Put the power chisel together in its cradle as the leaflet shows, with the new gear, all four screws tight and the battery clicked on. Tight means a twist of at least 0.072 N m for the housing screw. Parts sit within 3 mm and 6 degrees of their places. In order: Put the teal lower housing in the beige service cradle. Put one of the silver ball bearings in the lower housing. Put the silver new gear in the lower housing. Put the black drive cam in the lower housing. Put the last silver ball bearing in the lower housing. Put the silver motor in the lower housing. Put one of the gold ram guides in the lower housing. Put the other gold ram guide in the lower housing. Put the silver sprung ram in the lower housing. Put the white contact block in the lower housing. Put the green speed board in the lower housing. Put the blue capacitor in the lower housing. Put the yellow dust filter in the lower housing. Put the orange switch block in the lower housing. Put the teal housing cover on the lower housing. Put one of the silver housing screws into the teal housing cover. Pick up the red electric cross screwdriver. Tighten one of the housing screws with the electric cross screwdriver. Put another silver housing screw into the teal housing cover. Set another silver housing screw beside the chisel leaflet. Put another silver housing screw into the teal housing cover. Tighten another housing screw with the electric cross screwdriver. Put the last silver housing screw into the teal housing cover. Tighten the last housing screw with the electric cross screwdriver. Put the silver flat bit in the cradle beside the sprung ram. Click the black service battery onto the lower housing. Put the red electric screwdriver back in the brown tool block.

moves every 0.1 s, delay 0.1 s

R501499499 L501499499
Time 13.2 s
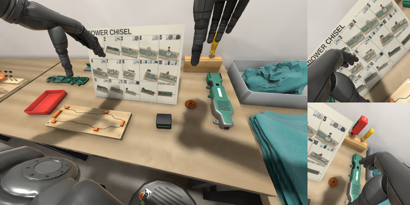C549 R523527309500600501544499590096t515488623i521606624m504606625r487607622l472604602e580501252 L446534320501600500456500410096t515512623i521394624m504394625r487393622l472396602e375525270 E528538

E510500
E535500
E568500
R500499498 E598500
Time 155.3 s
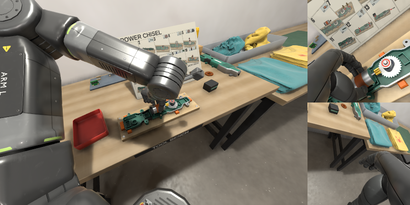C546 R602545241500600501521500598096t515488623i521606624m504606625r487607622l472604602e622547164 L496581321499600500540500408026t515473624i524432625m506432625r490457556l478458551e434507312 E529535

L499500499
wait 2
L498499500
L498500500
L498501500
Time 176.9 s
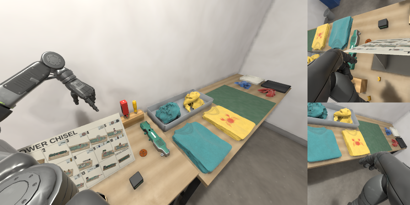C536 R614551262500600501522499598096t515488623i521606624m504606625r487607622l472604602e632555186 L414582354489598516406484531071t515512623i515396624m506457574r490460566l479461560e378555289 E529535

L511499507505518497500
L510498506504516497500
L508498505504513498500
L507498504503509498500
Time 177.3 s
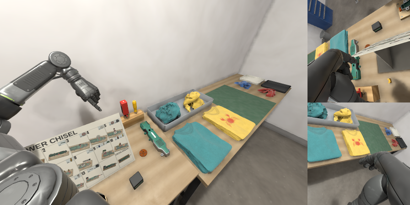C536 R614551262500600501522499598096t515488623i521606624m504606625r487607622l472604602e632555186 L419582357499597525416485552071t515512623i515396624m506457574r490460566l479461560e380555294 E529535

L505498503502506499500
L503498502501504499500
hold
L501499500
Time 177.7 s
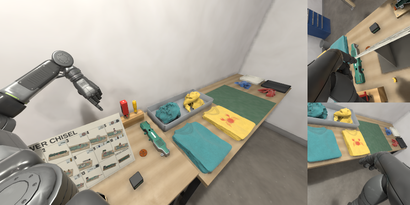C536 R614551262500600501522499598096t515488623i521606624m504606625r487607622l472604602e632555186 L421581358503596528420485559071t515512623i515396624m506457574r490460566l479461560e381556295 E529535

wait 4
L502500500
hold
L502499500
hold
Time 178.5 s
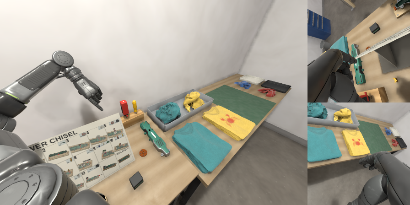C536 R614551262500600501522499598096t515488623i521606624m504606625r487607622l472604602e632555186 L421581358502596528420485559071t515512623i515396624m506457574r490460566l479461560e381556295 E529535

hold
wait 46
L502511503500502500500t500492502i500502501
L503524506500505498500t500487502i500508501
L504535509500507497500t500484501i500512501
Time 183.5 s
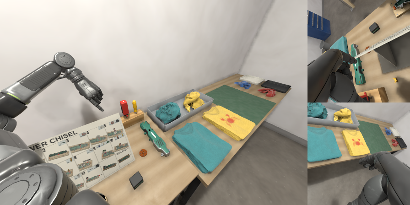C536 R614551262500600501522499598096t515488623i521606624m504606625r487607622l472604602e632555186 L422586360504596527422486561063t515506624i515399625m506457574r490460566l479461560e381556295 E529535

L505540510500508496500t500488500i500512500
L505542510500509496500t500490500i500511500
L504541508500510496500t500488500i500512500
L502540507501509496500t500486500i500512500
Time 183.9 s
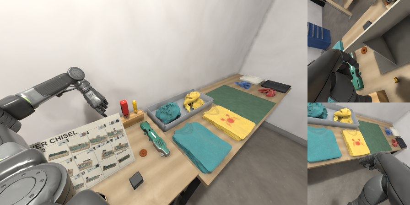C536 R614551262500600501522499598096t515488623i521606624m504606625r487607622l472604602e632555186 L424603363513596526430490571039t515490625i515415626m506457574r490460566l479461560e383557298 E529535

L501542507501509496500t500489500i500512500
L502543506500507497500t500498500i500504500
L504541504500505498500t501489498i501513498m500500498r500499498l500500498
L503526502t500499500i500503500m500499500r499500500l499500500
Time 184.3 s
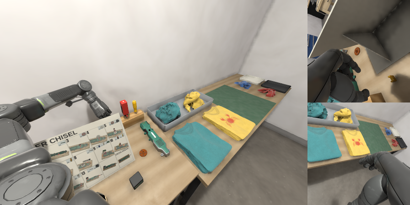C536 R614551262500600501522499598096t515488623i521606624m504606625r487607622l472604602e632555186 L425623366521595524438493578018t515477624i516430625m506457573r490460565l479461559e386560303 E529535

Lt500494499i500507499
Lt499503501i499496501m500500501r500500501l500500501
hold
hold
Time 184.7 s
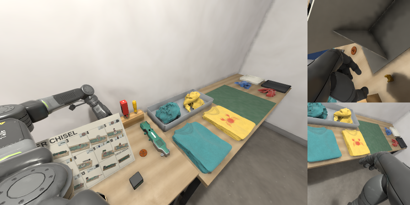C536 R614551262500600501522499598096t515488623i521606624m504606625r487607622l472604602e632555186 L425624366521595525438493578020t515478624i515429625m506456574r490460566l479461560e386560303 E529535

Lt500501500
L501504500t500499500i500501500
L502513500
L502524499
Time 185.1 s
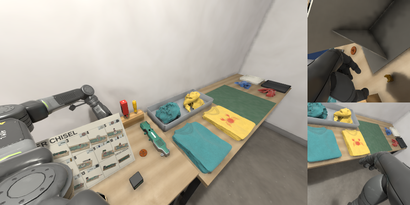C536 R614551262500600501522499598096t515488623i521606624m504606625r487607622l472604602e632555186 L425627366521595525437493578020t515478625i515428626m506457574r490460566l479461560e386561304 E529535

L502531500
L502536501
L502537501
L501533500
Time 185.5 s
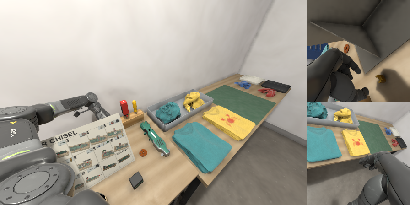C536 R614551262500600501522499598096t515488623i521606624m504606625r487607622l472604602e632555186 L426641366521595525438493578020t515477625i515428626m506457574r490460566l479461560e389564307 E529535

L501524499
L501513499
hold
L501500500
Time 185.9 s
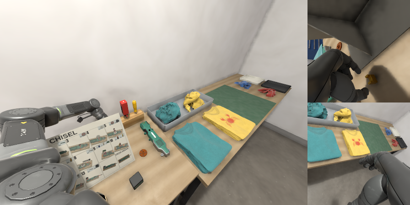C536 R614551262500600501522499598096t515488623i521606624m504606625r487607622l472604602e632555186 L426648366521595525438493578020t515477625i515428626m506457574r490460566l479461560e390567308 E529535

hold
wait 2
L499502500500500499500t500499500i500501500
L498506500499500499500
L498511499498500499500e505503505
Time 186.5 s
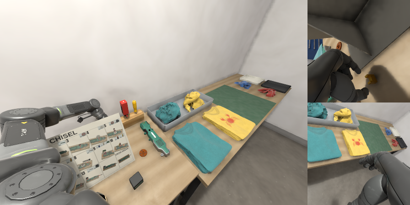C536 R614551262500600501522499598096t515488623i521606624m504606625r487607622l472604602e632555186 L426648366521594525437494578019t515477625i515429626m506457574r490460566l479461560e391567309 E529535

L498512498498500498500
L499510499
L500507499
hold
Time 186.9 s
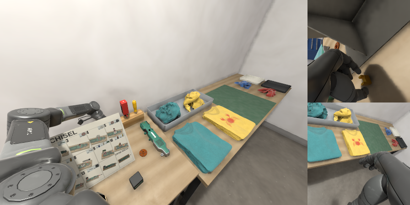C536 R614551262500600501522499598096t515488623i521606624m504606625r487607622l472604602e632555186 L425653366523595523437497578019t515477625i515429626m506457574r490460566l479461560e393569310 E529535

hold
hold
Lt500494500i500506500
hold
Lt500494500i500506500
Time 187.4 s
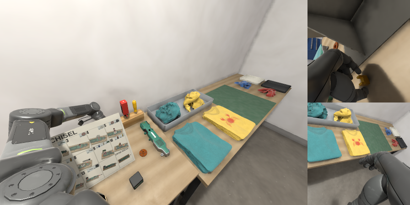C536 R614551262500600501522499598096t515488623i521606624m504606625r487607622l472604602e632555186 L425654366523595523437496578013t515473625i515433626m506457574r490460566l479461560e393569310 E529535

Lt500495500i500506500
Lt500495500i500506500
Lt500498499i500504499
Lt501493497i501508497m500500499r500500499l500500499
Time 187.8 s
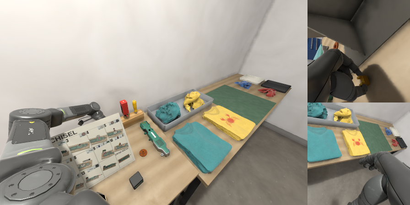C536 R614551262500600501522499598096t515488623i521606624m504606625r487607622l472604602e632555186 L425653366523595523437497578009t515470625i515436626m506457574r490460566l479461560e393569310 E529535

Lt501488496i502512496m500500497r500500497l501500497
Lt501485496i502512496
Lt501486496i502512496m500500497r500500497l501499497
Lm500500497r500500497l501500497
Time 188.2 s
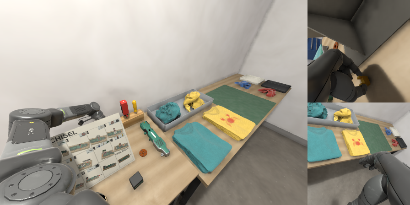C536 R614551262500600501522499598096t515488623i521606624m504606625r487607622l472604602e632555186 L425654366523595523437496578007t515469624i516437625m506456571r490460563l479461557e393569310 E529535

Lm500500497r500500497
Lm500500497r500500497l500500498
Re499495495 L501497500e502497502
L501494500m500500497r500499497l500500498
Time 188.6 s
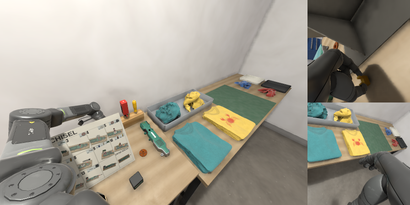C536 R614551262500600501522499598096t515488623i521606624m504606625r487607622l472604602e632554186 L425654366523595523437497578007t515469624i516437625m506456568r490460560l479461554e393569311 E529535

L501491500
L500491500499500500500i502513496m500500497l500499498
L500487500m500499497r499499499
L500487500
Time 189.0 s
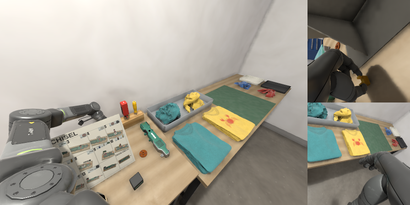C536 R614553262500600501522499598096t515488623i521606624m504606625r487607622l472604602e632555185 L425652366523595522437497578007t515469624i516437625m507456565r491459557l479460552e392569310 E529535

L501489500
L501492500r500499499l500499499
L501495500
hold
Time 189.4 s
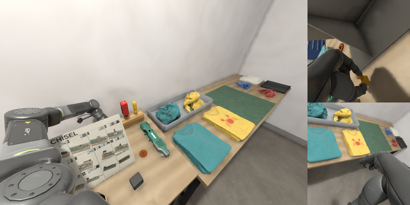C536 R614553262500600501522499598096t515488623i521606624m504606625r487607622l472604602e632555185 L425648366523595522437497578008t515469624i516437625m507455563r490458556l478459551e391567309 E529535

hold
hold
L500485500501500500500
L500469500
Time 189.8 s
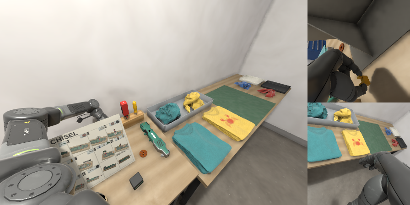C536 R614553262500600501522499598096t515488623i521606624m504606625r487607622l472604602e632555184 L425646366523595522437497578008t515469624i516437625m507455563r490458556l478459551e391567309 E529535

L500455499501500501500
L501448498501500502500
L501444498
L501444498501500501500
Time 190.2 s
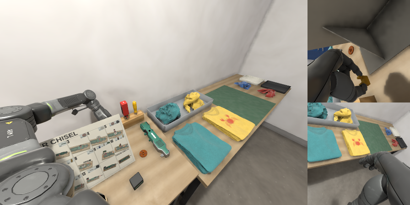C536 R614553262500600501522499598096t515488623i521606624m504606625r487607622l472604602e632555185 L425626366522595524437494578008t515469624i516437625m507455563r490458556l478459551e386561304 E529535

L500443498501501501500
L500442497501501501500
L500442496501500501500
L501443495501500501500
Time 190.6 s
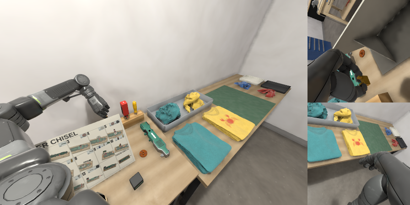C536 R614553262500600501522499598096t515488623i521606624m504606625r487607622l472604602e632555185 L425600364520594526438492578008t515469624i516437625m507455563r490458556l478459551e384558300 E529535

L502443495501500501500
L506445494
L520457491500502500500
L536471488500505500500
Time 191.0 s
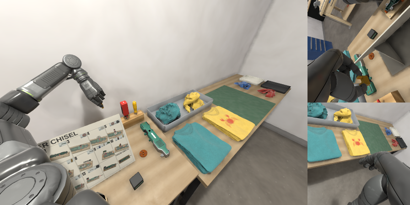C536 R614553262500600501522499598096t515488623i521606624m504606625r487607622l472604602e632555185 L428581362520594527439491578008t515469624i516437625m507455563r490458556l478459551e385556302 E529535

L549485485499507500500
L555494484499507500500e512499515
L556498484499507500500
L556498485499508499500
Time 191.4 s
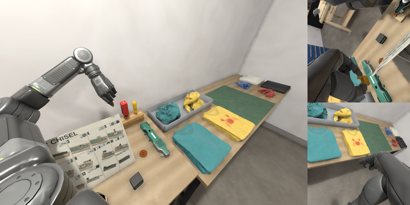C536 R614553262500600501522499598096t515488623i521606624m504606625r487607622l472604602e632555185 L449577355522595524447491584008t515469624i516437625m507455563r490458556l478459551e390556309 E529535

L556500486498508499500
L556501487499507499500e524499524
L557500487499507499500
L557499486499508499500
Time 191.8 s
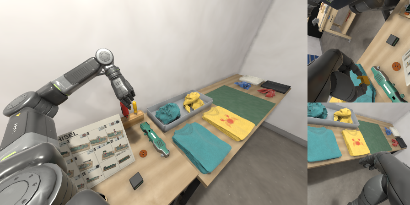C536 R614553262500600501522499598096t515488623i521606624m504606625r487607622l472604602e632555184 L473578350525595520456492590008t515469624i516437625m507455563r490458556l478459551e400557319 E529535

L556499486499508499500e534499525
L556498486499507499500
L554496486499507499500
L553497486499507499500e541497520
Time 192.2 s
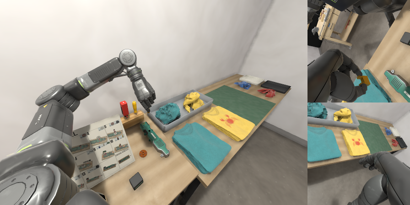C536 R614553262500600501522499598096t515488623i521606624m504606625r487607622l472604602e631555184 L497577344527595515467494594008t515469624i516437625m507455563r490458556l478459551e416556330 E529535

L552499486499507498500
L551500486499507498500
L552500486499508499500
L550498487500507499500t502488497r500499500e548495510
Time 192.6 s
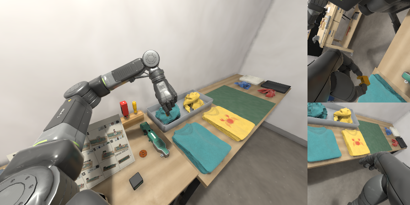C536 R614553262500600501522499598096t515488623i521606624m504606625r487607622l472604602e631555184 L519577339530595511477496597008t515469624i516437625m507455563r490458556l478459551e435556337 E529535

L541498490500506499500
L528499494500504499500
L513499497
hold
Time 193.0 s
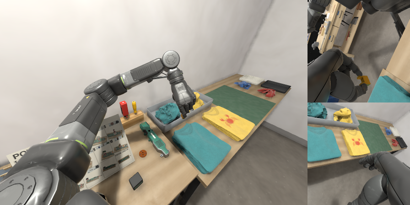C536 R614553262499600501522499598096t515488623i521606624m504606625r487607622l472604602e631555184 L532577336530595508483497598008t516469624i516437625m507455563r490457556l478459551e447555339 E529535

hold
hold
hold
hold
